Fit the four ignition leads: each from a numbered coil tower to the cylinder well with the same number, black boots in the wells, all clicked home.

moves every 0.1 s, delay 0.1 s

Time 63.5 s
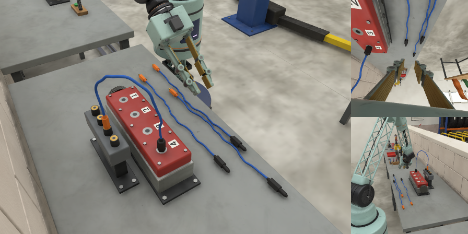C544 R521638426549563440582490556039e488478529

R540514466499498503500
R541513466499498502500
R542512466499499502500
R542515467498500503500
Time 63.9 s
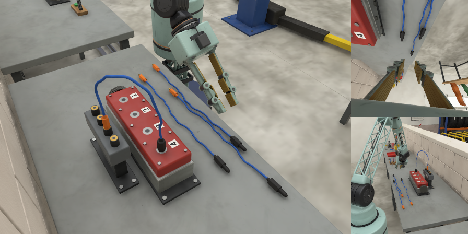C544 R539644411549566442580493560039e500486519

R542517469498500503500
R538522470
R533527469499501502500
R529535470499502502500
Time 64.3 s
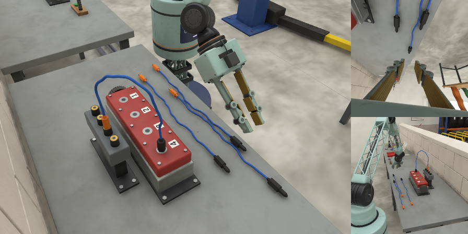C544 R555650399547567443579496561039e513496511

R526540473499503502500
R520542476499503502500
R515540479500503502500
R509533482500503502500
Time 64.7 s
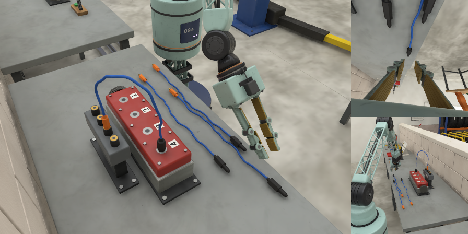C544 R569668386544570443580498559039e523511500

R506524486
R503512493
hold
R499499500499501500500
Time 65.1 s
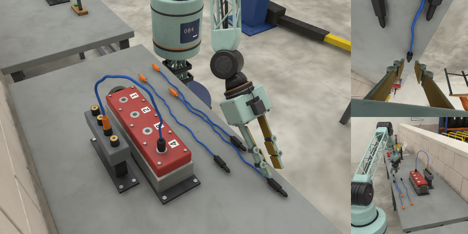C544 R572679380541571443582499558039e527521494

hold
hold
R501508496
R503517493
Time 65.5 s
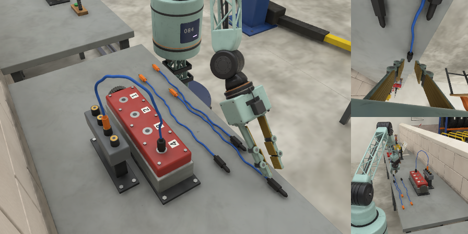C544 R572679380541570442582500557039e527521494

R505523491
R506520492
R504516494
R503512496
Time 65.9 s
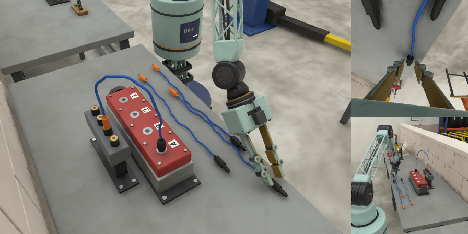C544 R574687377541571442582499557039e529529490

R501506498
hold
hold
R500501499500500500461
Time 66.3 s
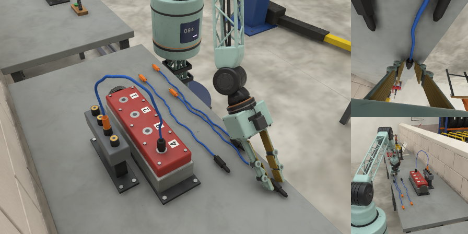C544 R575690376541570442582500557039e529532489

hold
R500500498
R500500499
hold
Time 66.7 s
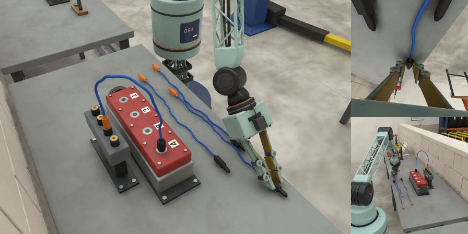C544 R575690375541570442582500557025e529532489

hold
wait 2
R499488501
R497475502500499501500
R496468504500494504500
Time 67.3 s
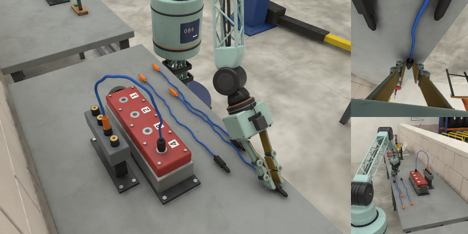C544 R575689375541570441582500557024e529531490

R496469504500490507500
R495469505500488508500
R492467507501487508500
R489469508501487509500
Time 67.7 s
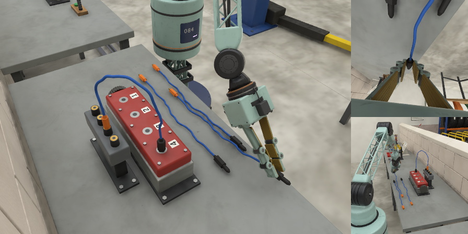C544 R573676377541572444576506565024e526520495

R487471509501488509500
R486472510501489510500
R483474513501489512500
R479476516501490513500
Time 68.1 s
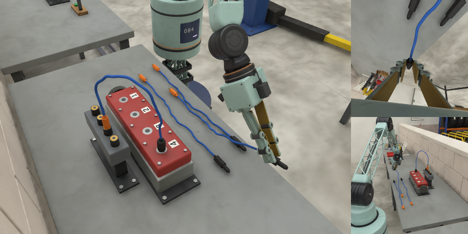C544 R567662381540578452560517578024e522510501

R476479517502491514500
R475484518502491515500
R475488520502491516500
R473491521502491517500
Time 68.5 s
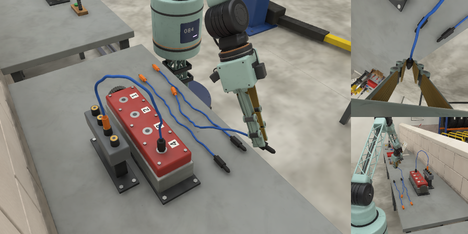C544 R557652387531585458543527586024e520499509

R471493521502492518500
R471493521502492518500
R472493520502492518500
R472495519501493518500
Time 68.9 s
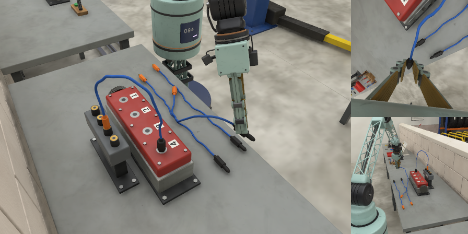C544 R547648395518590461527534590024e520492515

R472496518501493518500
R471497519501492519500
R471496520500491519500
R472494520500491519500
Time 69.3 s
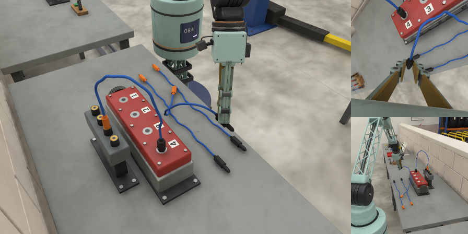C544 R533646405499592462503538592024e522486521

R473494521501492519500
R472495518502493519500
R470498515503493519500
R468499510503492519500
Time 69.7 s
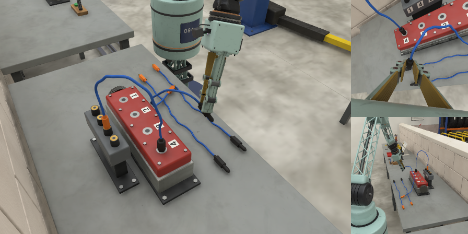C544 R521643413481590460481537591024e523481526

R465499507503493519500
R463499502504493519500
R463501498504494520500
R464503494504494520500
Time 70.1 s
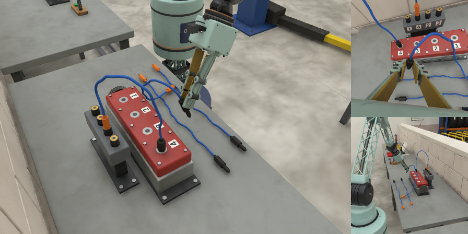C544 R506643416464585461461525589024e523482525

R466503489504494520500
R467505486504495518500
R469507483503496516500
R471506483501497512500
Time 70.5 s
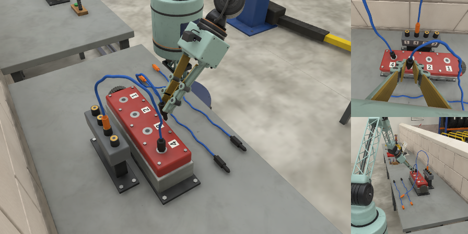C544 R493644413449577462450509586024e524489518

R475505485
R484502490
R494501496
hold
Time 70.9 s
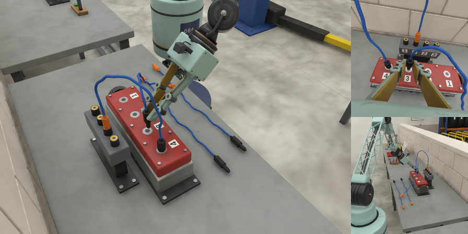C544 R480647406441571462447501585024e521495512

hold
R500500500
hold
hold
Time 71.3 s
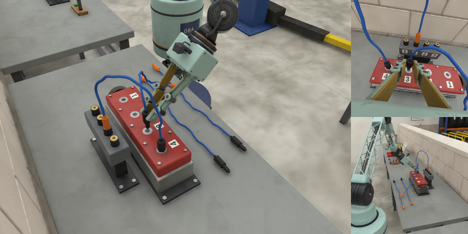C544 R480647406441571462446501584024e521495512

R498504500
R497509501
R498511500
R500511500
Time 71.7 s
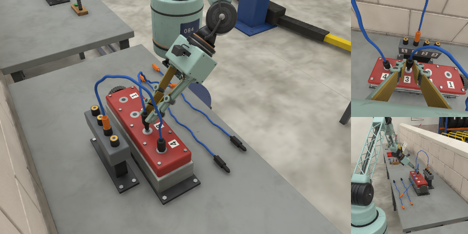C544 R480649406440571462447501585024e521496511

R500511500
R499511500
R499512500
R499514499
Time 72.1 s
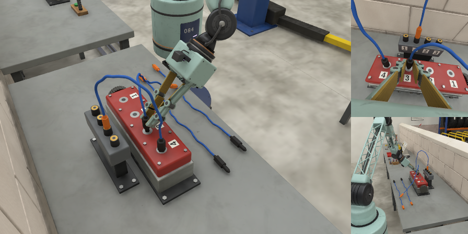C544 R480653406440571462447501584024e521499509

R499515499
R499516499
R498517499
R499512500
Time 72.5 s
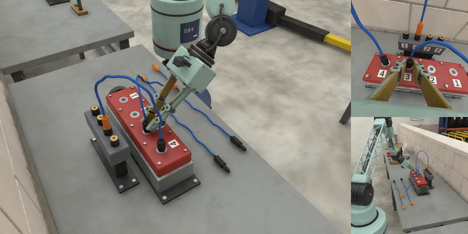C544 R480657406440570461447501584024e522502506

R499511500
hold
hold
R498504499
R498498499
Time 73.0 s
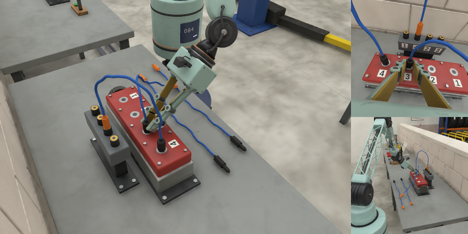C544 R480658406439569461446501584024e522503506

R498497499
hold
R499497500
hold
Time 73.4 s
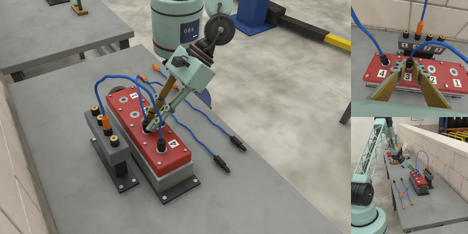C544 R480657406441571462446501584024e521502507

R499497499500500501515
R499498499500500501500
R499499499
hold
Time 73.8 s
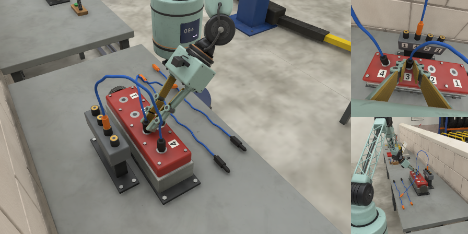C544 R479657406441571462446501584029e521501507

hold
hold
hold
hold
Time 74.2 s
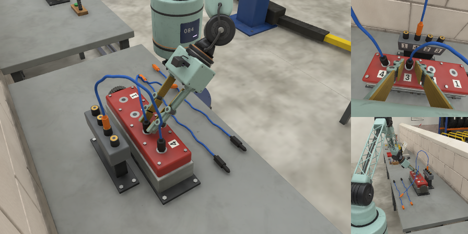C544 R479657406440571462446500584039e521502507

hold
R508492505500500500497
R516483510
R523472516
R526468519
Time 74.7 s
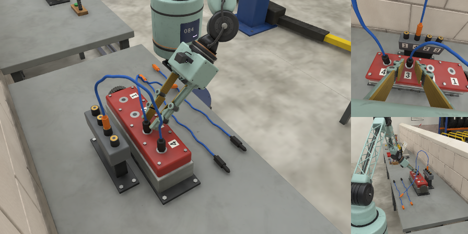C544 R483653408441571461446501584039e523499509

R530464521502498498500
R532464523504496495500
R527470530506494493500
R521479539509492492500
